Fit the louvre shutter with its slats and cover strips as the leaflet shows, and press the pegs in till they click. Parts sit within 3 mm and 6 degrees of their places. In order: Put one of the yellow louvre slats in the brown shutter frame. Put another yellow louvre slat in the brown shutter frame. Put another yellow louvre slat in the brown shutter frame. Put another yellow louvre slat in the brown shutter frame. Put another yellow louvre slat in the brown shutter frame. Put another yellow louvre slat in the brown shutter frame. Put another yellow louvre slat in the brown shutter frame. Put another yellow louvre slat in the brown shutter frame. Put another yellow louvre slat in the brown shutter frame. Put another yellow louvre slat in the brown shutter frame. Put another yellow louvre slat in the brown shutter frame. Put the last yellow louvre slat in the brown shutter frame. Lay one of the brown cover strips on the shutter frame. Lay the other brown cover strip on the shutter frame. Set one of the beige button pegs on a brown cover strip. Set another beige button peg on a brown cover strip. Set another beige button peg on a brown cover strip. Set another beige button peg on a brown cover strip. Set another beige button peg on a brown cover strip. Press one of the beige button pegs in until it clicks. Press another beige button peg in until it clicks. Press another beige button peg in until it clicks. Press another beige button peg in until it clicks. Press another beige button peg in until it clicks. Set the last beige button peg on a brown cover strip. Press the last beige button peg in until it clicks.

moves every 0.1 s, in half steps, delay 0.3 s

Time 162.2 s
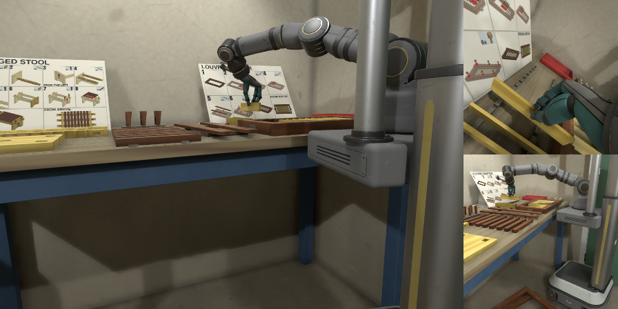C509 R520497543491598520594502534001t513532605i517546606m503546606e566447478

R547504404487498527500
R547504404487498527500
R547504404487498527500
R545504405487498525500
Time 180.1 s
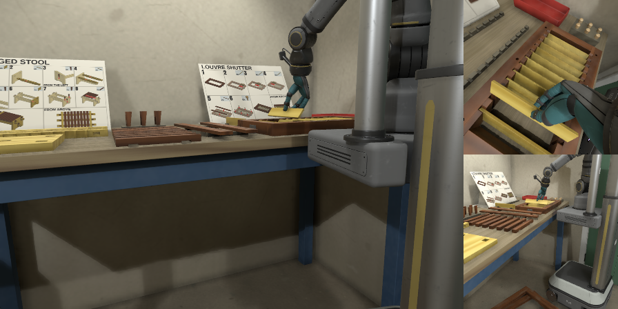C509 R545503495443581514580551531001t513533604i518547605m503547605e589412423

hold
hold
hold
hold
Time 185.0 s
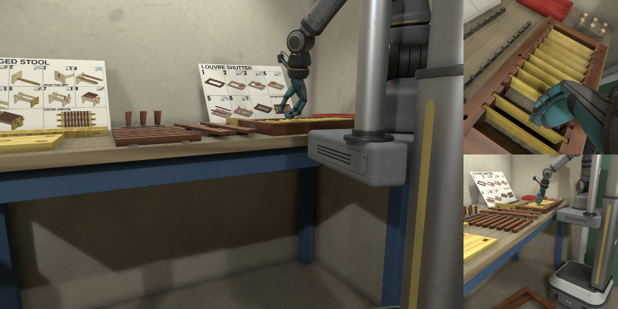C509 R543504496441580513579553530012t513527605i517552605m503551605e590412427

R430496584513502473500e474562653
R424500587515502468500e436572627
R423500585515502466500e415578600
R423500585515500466500e399584579
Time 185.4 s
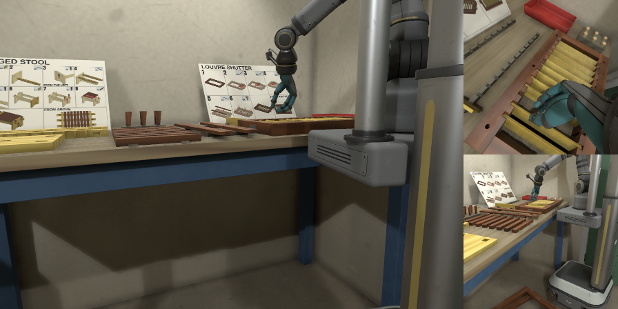C509 R536501506448584514583546531012t513527605i517552605m503551605e598414452

R422500587515500466500
R420498585514500467500
R423498580513500470500
R436502569513500473500
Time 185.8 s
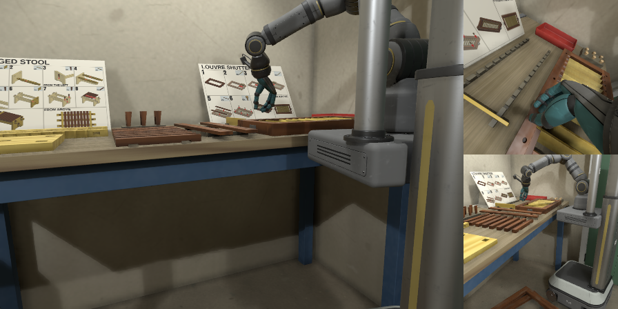C509 R523502521465591522591527533012t513527605i517552605m503551605e586428472

R446506560512500477500
R458512549510500481500
R472528535
R486542517505498493500
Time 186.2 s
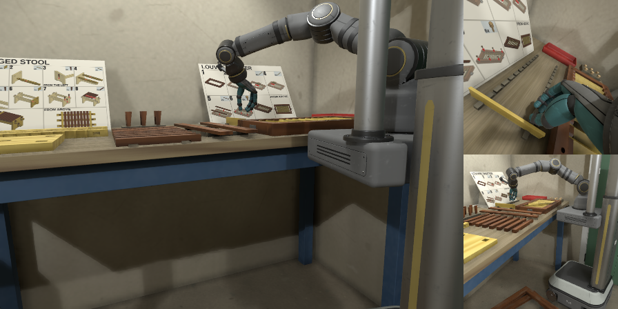C509 R511502535483594528594507534012t513527605i517552605m503551605e565446477

R494542508
R497534503
R498522501
R502514499
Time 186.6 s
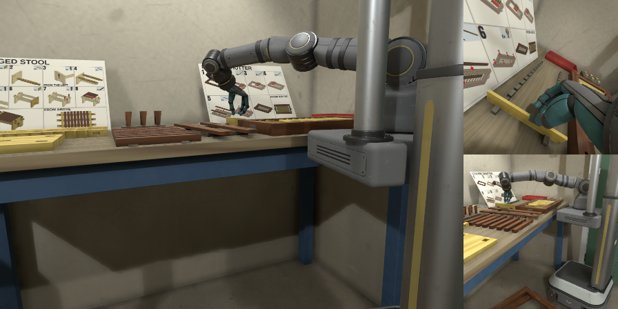C509 R506507542492594532594497533012t513527605i517552605m503551605e552464473

R503506500
hold
hold
Rt500502500i500499500m500499500
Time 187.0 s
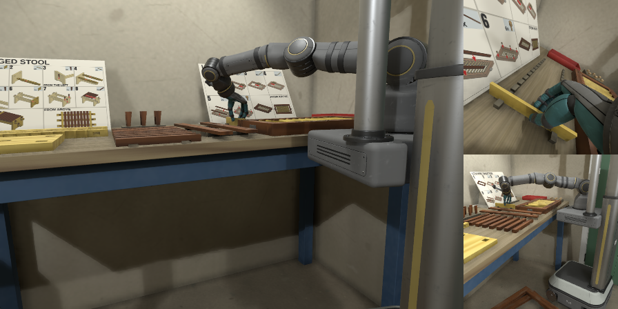C509 R505512542492594533594496534012t513527605i517552605m503551605e551467473

Rt500506500i500495500m500495500
hold
Rt500506500i500494500m500494500
Rt500506500i500494500m500494500
Rt500501499m500499499
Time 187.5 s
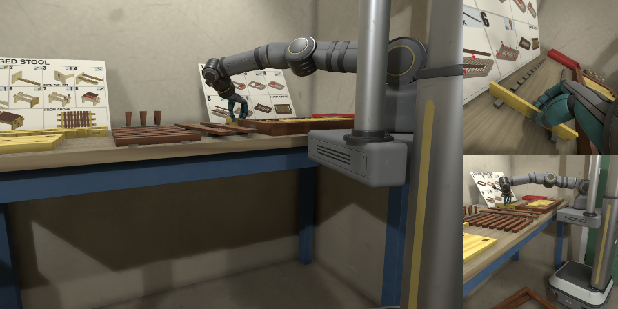C509 R505512542492594533594496534007t513529605i517550606m503549606e551466473

Rt501507497i500497498m500498498
Rt501512495i500496497m501497497
Rt501514495i500495497
Rt501512496
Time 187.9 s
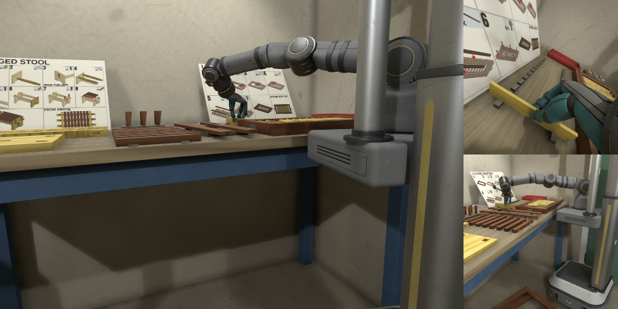C509 R505512542492594533594496534003t513530605i518545606m503546606e551466473

hold
Rt501510497
hold
hold
hold
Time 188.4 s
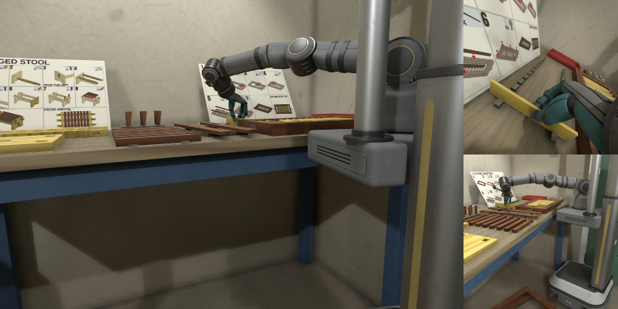C509 R505512542492594533594496534001t513532604i518547605m504547605e551466473

hold
R502498499
hold
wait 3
R502494499
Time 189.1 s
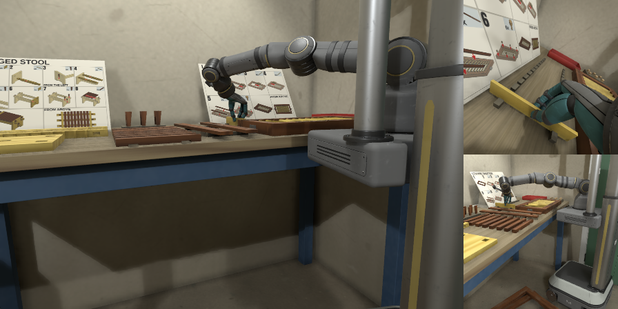C509 R505512542492594533594496534001t513532605i518546605m504547605e551466473

R502490499
R502484499
R503480500
R503474500
R503464500
R501456502
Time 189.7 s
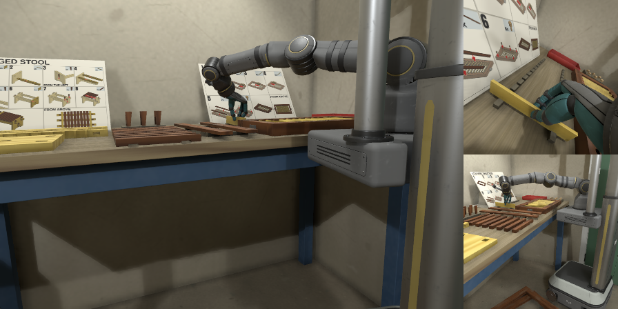C509 R505511542492594533594496534001t513532605i518546605m504547605e551465473

R501450502
R501450502
R503458500
R503472500
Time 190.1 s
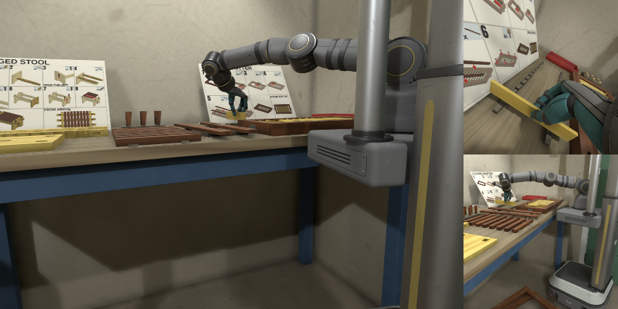C509 R505505542492594533594496534001t513532605i518547605m504547605e551464472

R504486499
R503494500
Re503494503
hold
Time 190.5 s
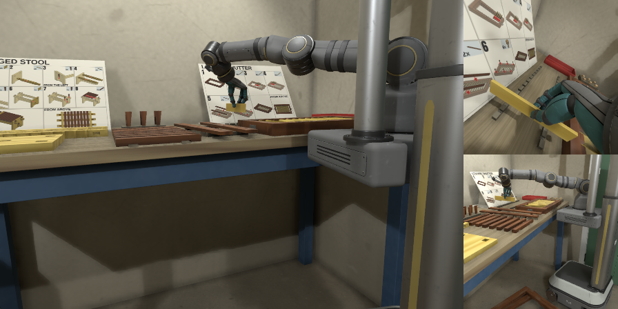C509 R505498542492594533594496534001t513532605i518547605m504547605e548466470

hold
Rt502510496i499493497
hold
hold
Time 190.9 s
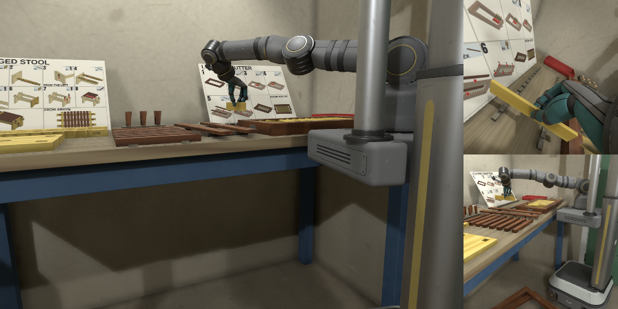C509 R505498542492594533594496534001t513532605i518547605m504547605e549465470

R506498498500500503500
R516498488498500507500
R533498474496500511500
R551500458493500514500e600382527
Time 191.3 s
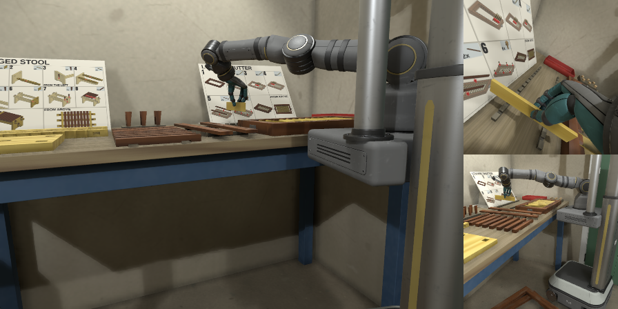C509 R505498542492594533594496534001t513532604i518546605m504547605e549464470

R562502443490500519500
R571502436489500520500
R576502432487500525500
R579500432487498525500
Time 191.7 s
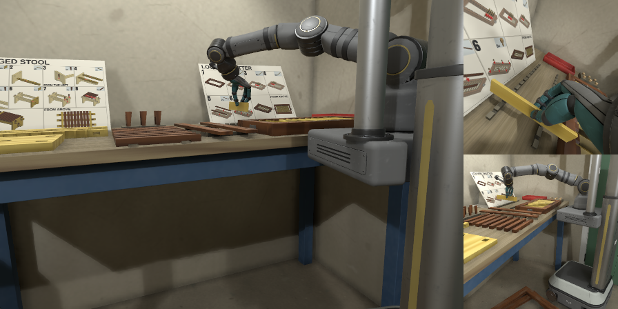C509 R510498538486594531594503534001t513532604i518546605m504547605e565445476

R579502432487498525500
R577502430487498525500
R576504432488500523500
R577504433488500523500
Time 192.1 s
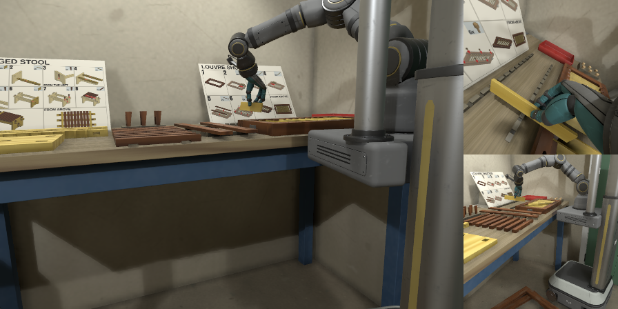C509 R521498528474593526593516534001t513532604i518546605m504547605e579432474

R578504435486500523500
R580502433486498523500
R579504432486498523500
R577508436487498522500
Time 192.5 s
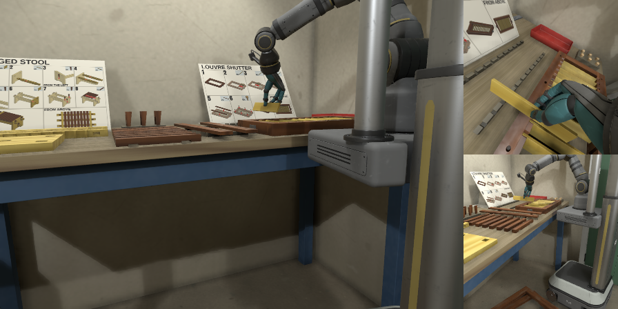C509 R534499516461590521589531533001t514532604i518546605m504547605e593419461

R565510446491500521500
R547510459494500518500
R522510473498498513500
R505512485
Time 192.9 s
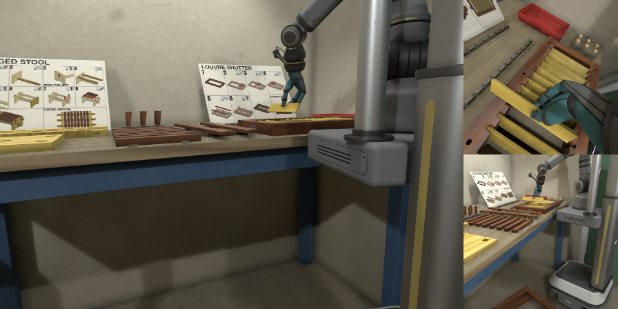C509 R547500504449585513584545530001t514532604i518546605m504546605e593411434

R496512493
R496508498497500500500
hold
hold
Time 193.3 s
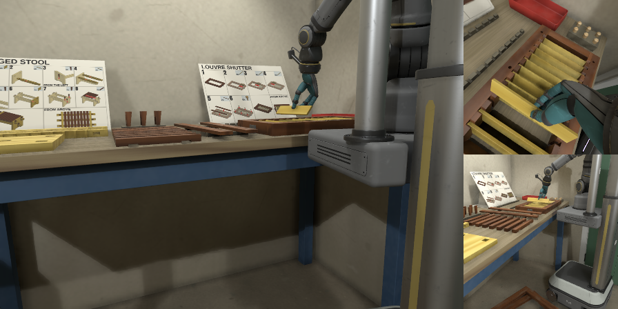C509 R553502498442581511580553530001t514532604i518546605m504546605e589412421

hold
hold
Rt500510497
R500500503
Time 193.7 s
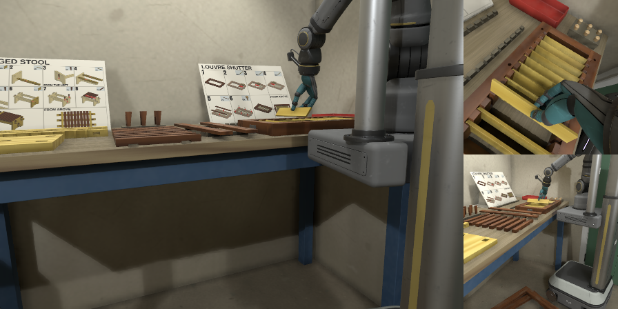C509 R552503497442581511580553529001t514532604i518546605m504546605e589412422

hold
hold
hold
R498502501503500500500
R498504501504500502500
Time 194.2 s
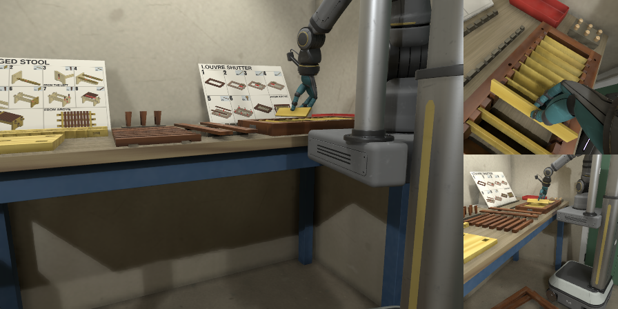C509 R552503497442581511580553529001t513532605i518546605m504546605e589412422

R497506500505500503500
R497508500505502503500
R497508500505502503500
R497506500505502503500
hold
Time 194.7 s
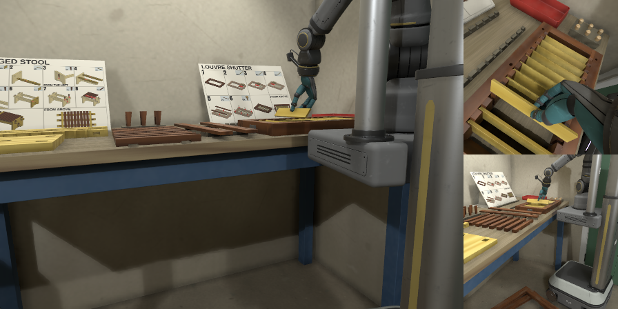C509 R551504497442580512579553530001t513532605i518546605m504546605e589412422

hold
hold
R501502502
R500502500
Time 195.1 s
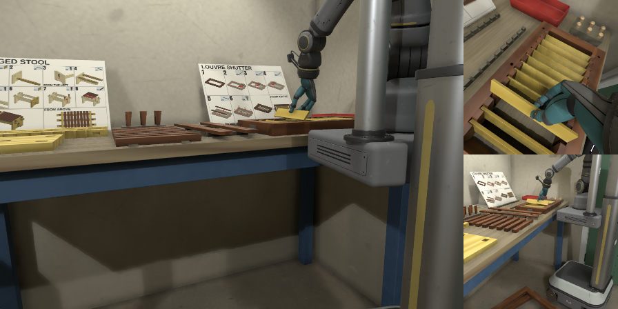C509 R550505497440579515579553531001t513532605i518546605m504546605e589412421

R499504498
R499504498501500502500
R499506498501502502500
R497506500503502503500
R496506498
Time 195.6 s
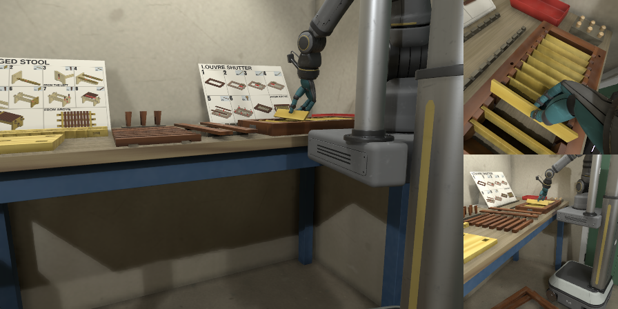C509 R550505497440579515578554531001t513532605i518546605m504546605e589412421

R496506498503502500500
R497504497
R500500497
hold
